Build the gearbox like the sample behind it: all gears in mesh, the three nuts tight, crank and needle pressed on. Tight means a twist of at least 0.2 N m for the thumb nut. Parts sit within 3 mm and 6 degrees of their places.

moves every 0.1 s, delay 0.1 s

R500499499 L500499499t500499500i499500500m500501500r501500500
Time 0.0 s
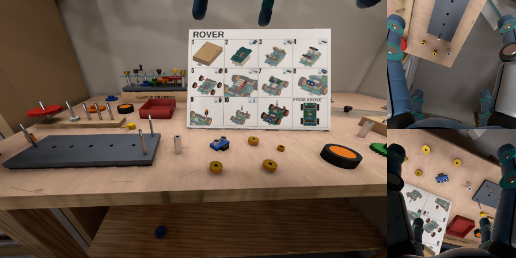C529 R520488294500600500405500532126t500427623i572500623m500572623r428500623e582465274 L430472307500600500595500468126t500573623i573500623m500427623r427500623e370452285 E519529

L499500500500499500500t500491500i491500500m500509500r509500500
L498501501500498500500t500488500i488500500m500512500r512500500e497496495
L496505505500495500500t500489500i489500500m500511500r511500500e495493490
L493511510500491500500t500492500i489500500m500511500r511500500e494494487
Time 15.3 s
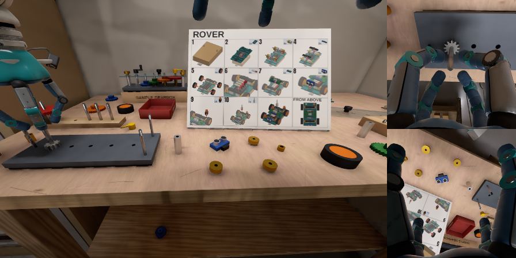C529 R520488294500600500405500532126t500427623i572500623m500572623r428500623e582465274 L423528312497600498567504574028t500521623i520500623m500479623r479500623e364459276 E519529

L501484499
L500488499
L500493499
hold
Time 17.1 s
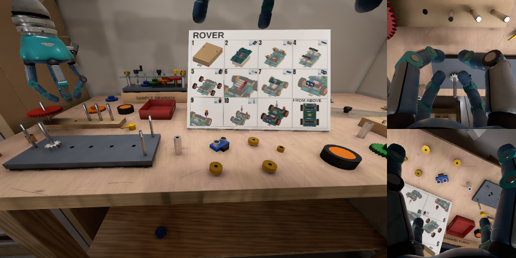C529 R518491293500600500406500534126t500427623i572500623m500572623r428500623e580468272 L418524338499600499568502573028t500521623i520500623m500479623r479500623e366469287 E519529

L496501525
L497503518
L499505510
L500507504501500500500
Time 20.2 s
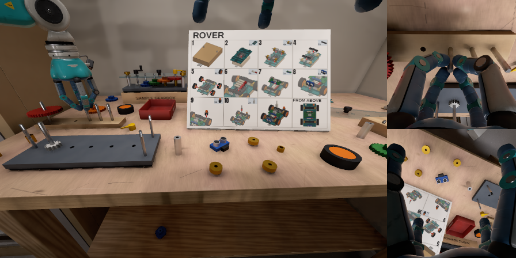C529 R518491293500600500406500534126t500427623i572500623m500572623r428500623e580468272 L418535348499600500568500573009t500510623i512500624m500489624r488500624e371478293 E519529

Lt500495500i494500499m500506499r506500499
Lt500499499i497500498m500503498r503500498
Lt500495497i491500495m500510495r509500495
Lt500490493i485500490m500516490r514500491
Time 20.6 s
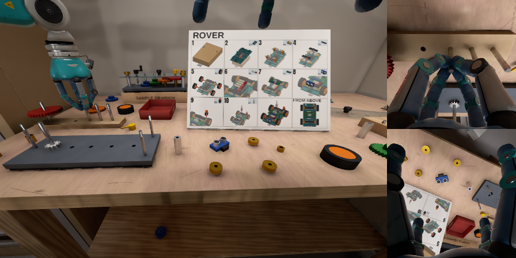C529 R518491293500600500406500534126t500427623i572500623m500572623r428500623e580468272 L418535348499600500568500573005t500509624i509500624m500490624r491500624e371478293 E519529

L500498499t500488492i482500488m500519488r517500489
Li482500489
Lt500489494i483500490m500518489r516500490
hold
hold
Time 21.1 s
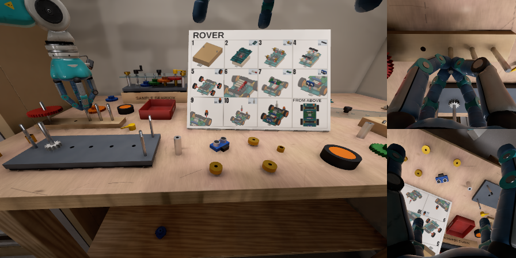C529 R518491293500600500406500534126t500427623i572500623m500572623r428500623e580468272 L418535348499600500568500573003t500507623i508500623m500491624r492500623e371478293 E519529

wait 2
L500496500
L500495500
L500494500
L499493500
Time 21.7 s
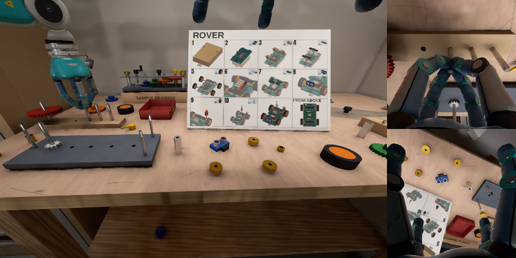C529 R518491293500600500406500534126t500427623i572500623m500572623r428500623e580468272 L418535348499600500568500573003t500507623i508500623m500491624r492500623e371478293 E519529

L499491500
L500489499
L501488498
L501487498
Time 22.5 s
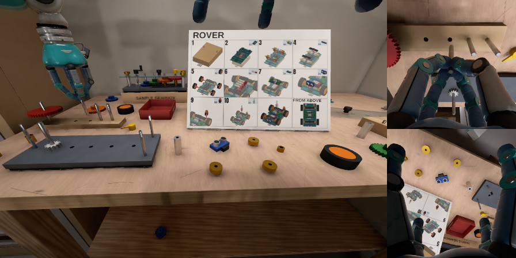C529 R518491293500600500406500534126t500427623i572500623m500572623r428500623e580468272 L418527347499600500568500573003t500507623i508500623m500491624r492500623e370474293 E519529

L510496473
L510498470
L510500469
L509500470
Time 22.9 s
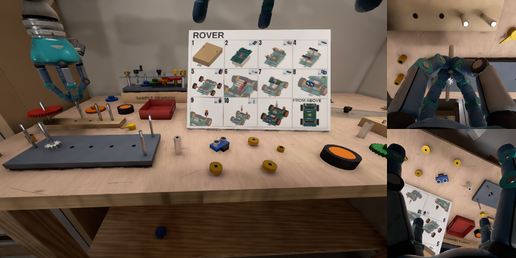C529 R518491293500600500406500534126t500427623i572500623m500572623r428500623e580468272 L422526336499600500568500573003t500507623i508500623m500491624r492500623e367471289 E519529

L509499469
L509499468
L510499470
L510499474
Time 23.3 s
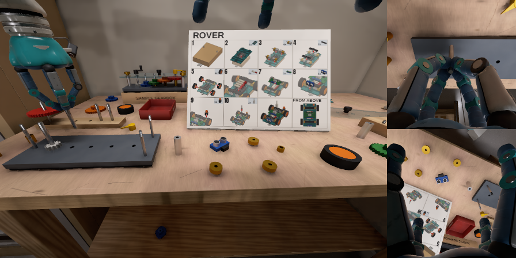C529 R518491293500600500406500534126t500427623i572500623m500572623r428500623e580468272 L427526322499600500568500573003t500507623i508500623m500491624r492500623e365468285 E519529

L508500480
L505502486
L502505492
L501506497m501519488r515500491
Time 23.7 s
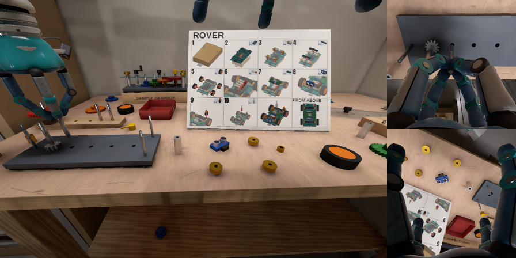C529 R518491293500600500406500534126t500427623i572500623m500572623r428500623e580468272 L430527314499600500568500573003t500507623i508500623m500491624r492500623e364467284 E519529

L501505499
L500503499
L500502499
hold
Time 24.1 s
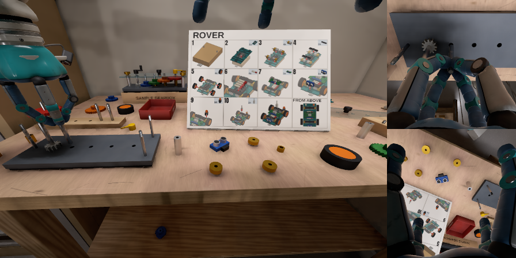C529 R518491293500600500406500534126t500427623i572500623m500572623r428500623e580468272 L430530313499600500568500573003t500507623i508500623m500491624r492500623e364469285 E519529

hold
hold
L499499499
L499500499
L499500499499500500500
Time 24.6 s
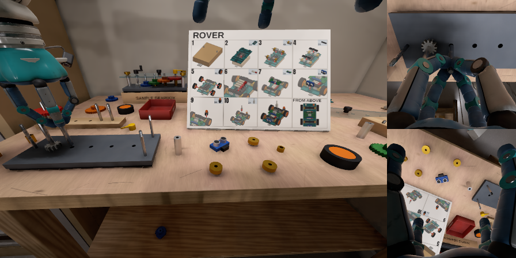C529 R518491293500600500406500534126t500427623i572500623m500572623r428500623e580468272 L430531313499600500568500573003t500507623i508500623m500491624r492500623e364469285 E519529

L500501500
L500501500499500500500
L500500499
L500500498
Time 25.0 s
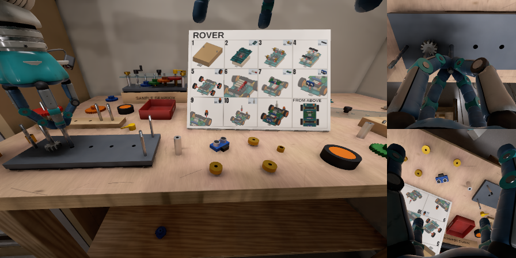C529 R518491293500600500406500534126t500427623i572500623m500572623r428500623e580468272 L430532313499600499568501573003t500507623i508500623m500491624r492500623e364470285 E519529

L500500498
L500501498
L500501499
L500501499
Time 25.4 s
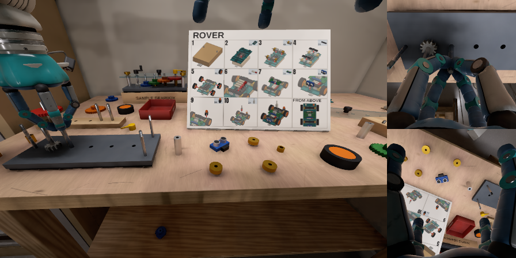C529 R518491293500600500406500534126t500427623i572500623m500572623r428500623e580468272 L430533312499600499568502573003t500507623i508500623m500491624r492500623e364470285 E519529

L500501500
L500501500m501519488
L500501500m501519488r514500492
L500501499m501519488
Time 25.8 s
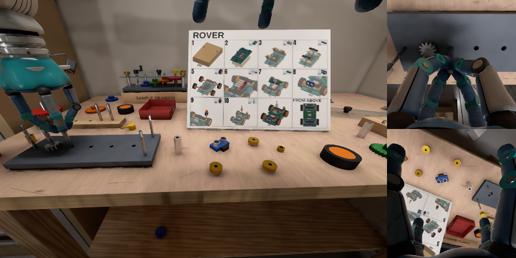C529 R518491293500600500406500534126t500427623i572500623m500572623r428500623e580468272 L430534313499600499568501573003t500507623i508500623m500491624r492500623e364471285 E519529

L500501499m501519488
L500500499m501519488
L500500499m501519488
Lm501519488
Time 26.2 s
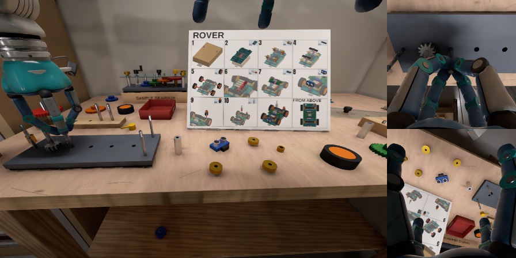C529 R518491293500600500406500534126t500427623i572500623m500572623r428500623e580468272 L430535313499600499568501573003t500507623i508500623m500491624r492500623e365472285 E519529

Lm501519488
Lm501519488
Lm501519488
Lt500492495i487500493m501515491r511500494
Lt500497498i495500498m500505497r504500498
Lt500501500i501500500m500499500r499500500
Lt500502500i502500500m500498500r498500500
Lt500503500i503500500m500497500r497500500
Lt500504500i504500500m500496500r496500500
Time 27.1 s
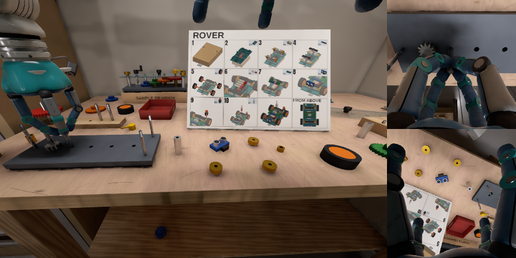C529 R518491293500600500406500534126t500427623i572500623m500572623r428500623e580468272 L430535312499600499568501573007t500510623i510500624m500489624r490500623e364472285 E519529

Lt500511500i511500499m500489499r489500500
Lt500509500i509500499m500491499
Li507500500r493500500
hold
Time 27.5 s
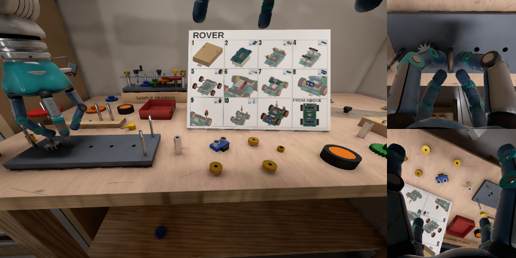C529 R518491293500600500406500534126t500427623i572500623m500572623r428500623e580468272 L430535312499600499568502573025t500519623i519500623m500481623r481500623e365472285 E519529

Lt500501500
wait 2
L500494499
L500489499
L499483499
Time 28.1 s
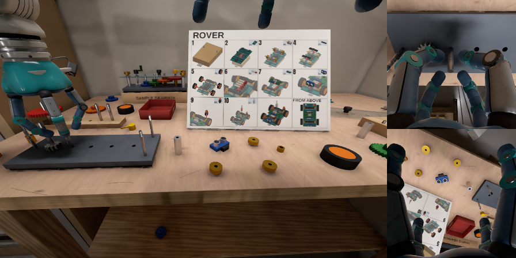C529 R518491293500600500406500534126t500427623i572500623m500572623r428500623e580468272 L430535312499600499568501573028t500521623i521500623m500479623r480500623e364472285 E519529

L499480499
L499482500
L499487501
L499492501
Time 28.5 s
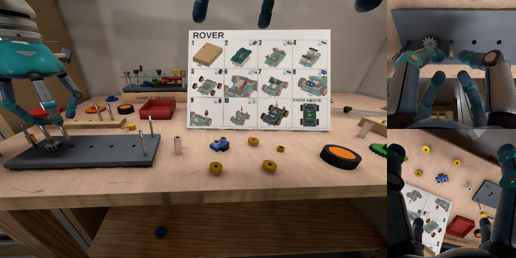C529 R518491293500600500406500534126t500427623i572500623m500572623r428500623e580468272 L430528312499600499568501573028t500521623i521500623m500479623r480500623e364467284 E519529

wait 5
L500499499
hold
hold
hold
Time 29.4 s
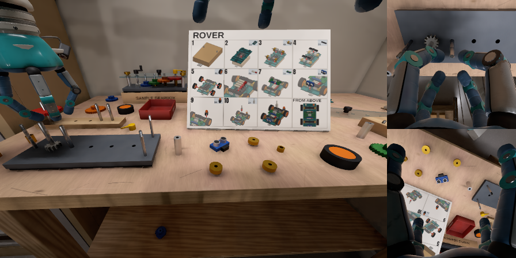C529 R518491293500600500406500534126t500427623i572500623m500572623r428500623e580468272 L430526313499600499568501573028t500521623i521500623m500479623r480500623e364467284 E519529

L499499502
L499499506
L499498512
L498497519
L497497525
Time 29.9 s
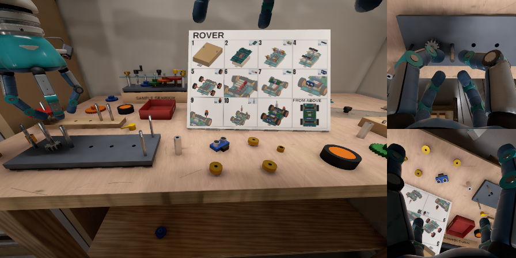C529 R518491293500600500406500534126t500427623i572500623m500572623r428500623e580468272 L430526316500600499568501573028t500521623i521500623m500479623r480500623e365468285 E519529

L497498529
L497498531
L498497532501500500500
L498498532
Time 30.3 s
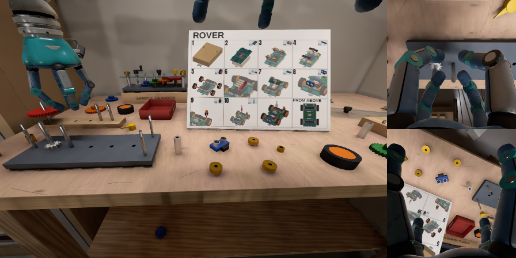C529 R518491293500600500406500534126t500427623i572500623m500572623r428500623e580468272 L429526328500600498568502573028t500521623i521500623m500479623r480500623e368473290 E519529

L497499532501500500500
L495499530
L495499526501500500500
L497501520
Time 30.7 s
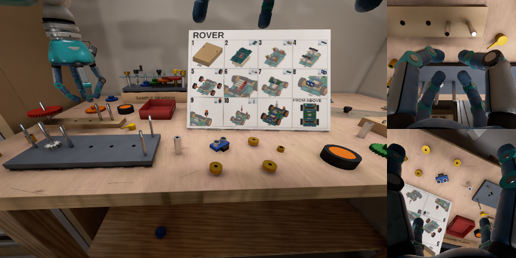C529 R518491293500600500406500534126t500427623i572500623m500572623r428500623e580468272 L427526342500600499568501573028t500521623i521500623m500479623r480500623e373477296 E519529

L499504513501500500500
L500506507
L499505503
L499504500
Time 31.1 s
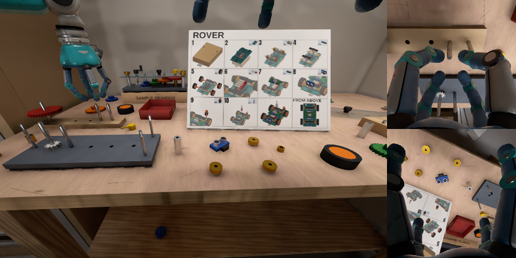C529 R518491293500600500406500534126t500427623i572500623m500572623r428500623e580468272 L427528349500600500568500573028t500521623i521500623m500479623r480500623e375479298 E519529

L499502499
hold
hold
hold
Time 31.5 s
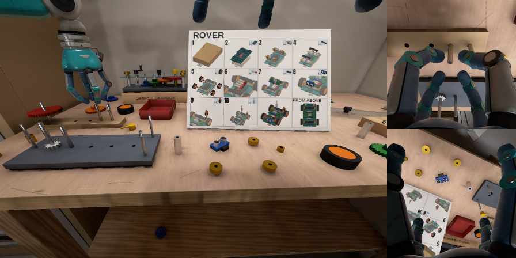C529 R518491293500600500406500534126t500427623i572500623m500572623r428500623e580468272 L426530349500600500568500573028t500521623i521500623m500479623r480500623e375480298 E519529

L500500499
L499501499
L499504499
L500505499
L500506499
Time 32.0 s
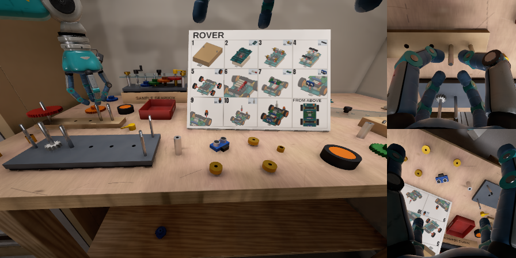C529 R518491293500600500406500534126t500427623i572500623m500572623r428500623e580468272 L426532349500600500568500573028t500521623i521500623m500479623r480500623e375480298 E519529

L499506499
L500505500
L501503500
hold
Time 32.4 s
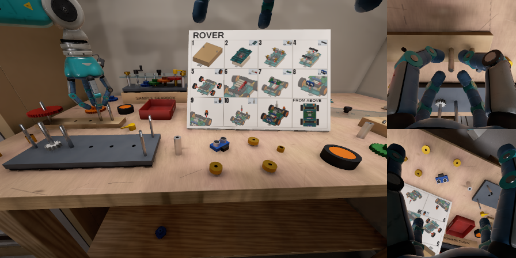C529 R518491293500600500406500534126t500427623i572500623m500572623r428500623e580468272 L426535349500600500568500573028t500521623i521500623m500479623r480500623e375482298 E519529

hold
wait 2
Lt500496500i496500500m500503500r504500500
Lt500495500i495500500m500504500r505500500
Lt500495500i495500500m500504500r505500500
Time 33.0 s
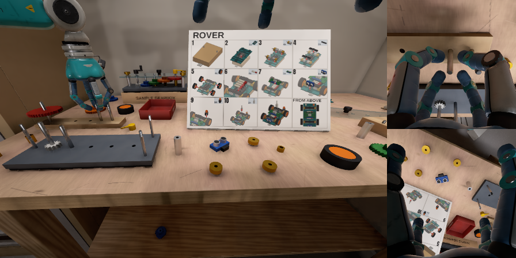C529 R518491293500600500406500534126t500427623i572500623m500572623r428500623e580468272 L426535349500600500568500573025t500519623i519500623m500480623r481500623e375482298 E519529

Lt500495500i495500500m500504500r505500500
Lt500495500i495500500m500504500r505500500
Lt500495500i494500500m500504500r505500500
Lt500495500i494500500m500505500r506500500
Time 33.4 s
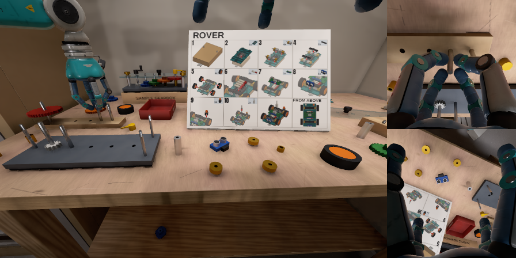C529 R518491293500600500406500534126t500427623i572500623m500572623r428500623e580468272 L426535349500600500568500573014t500512623i514500624m500485623r487500623e375482298 E519529

Lt500495500i494500500m500505500r506500500
Lt500495500i494500499m500505500r506500499
Lt500495500i497500499m500505500r503500499
Lt500498498i495500497m500504498r505500497
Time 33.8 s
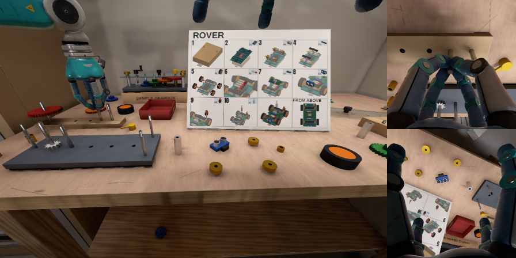C529 R518491293500600500406500534126t500427623i572500623m500572623r428500623e580468272 L426535349500600500568500573006t500507624i509500624m500488624r491500624e375482298 E519529

Lt500494496i489500494m500510494r512500494
Lt500490493i483500490m500516490r517500490
Lt500489493i482500489m500517490r518500489
hold
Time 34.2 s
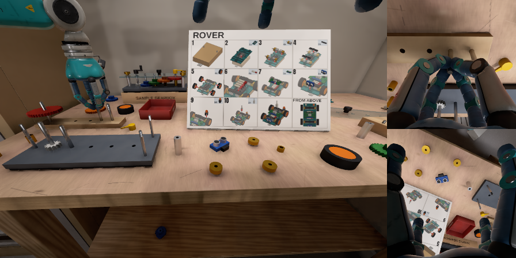C529 R518491293500600500406500534126t500427623i572500623m500572623r428500623e580468272 L426535349500600500568500573003t500506623i508500623m500490623r492500623e375482298 E519529

hold
Lt500491494
L499497499
L499496499
L499495499
L500494499
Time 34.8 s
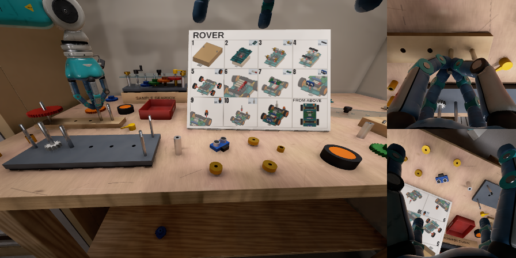C529 R518491293500600500406500534126t500427623i572500623m500572623r428500623e580468272 L426535349500600500568500573003t500506622i508500623m500490623r492500623e375482298 E519529

L501492498
L500490498
L499489499
L500488499
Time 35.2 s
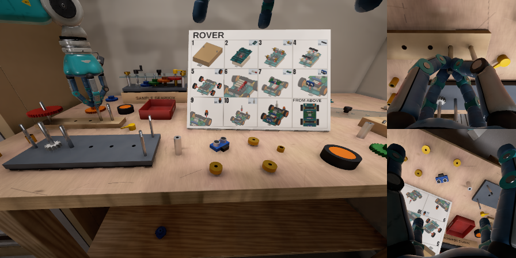C529 R518491293500600500406500534126t500427623i572500623m500572623r428500623e580468272 L426533349500600500568500573003t500506622i508500623m500490623r492500623e375481298 E519529

L500488498
L501488495
L503488491
L506490484
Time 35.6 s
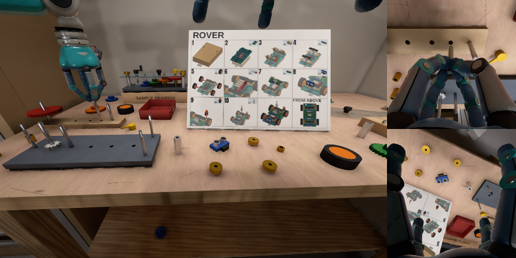C529 R518491293500600500406500534126t500427623i572500623m500572623r428500623e580468272 L426528348500600500568500573003t500506622i508500623m500490623r492500623e375479298 E519529

L508493477
L510496473t500491495i483499489m500517489
L511498471
L511499471
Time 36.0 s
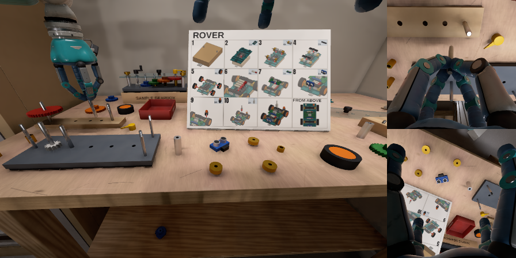C529 R518491293500600500406500534126t500427623i572500623m500572623r428500623e580468272 L430526339500600500568500573003t500506622i508500623m500490623r492500623e372477295 E519529

L510499471
L511499469e496493496
L512498469e497494497
L512498471
